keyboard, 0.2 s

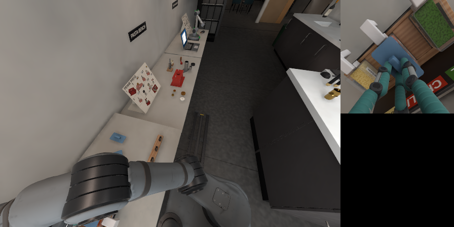R -336 606 -39, -1 100 0, -28 0 -96, 22. Base. Camera 779, 0 79 61, 100 0 0

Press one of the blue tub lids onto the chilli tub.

> f4 s1 x10
